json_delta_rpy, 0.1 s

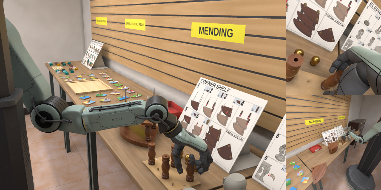R -51 -634 56, 0 0 -100, -6 -100 0, 49, tips 20 22 148, 31 90 150, 8 90 150, -14 49 78. Base. Camera -853 -311 576, 94 -18 -29, -19 -98 0

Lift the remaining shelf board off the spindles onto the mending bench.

{}
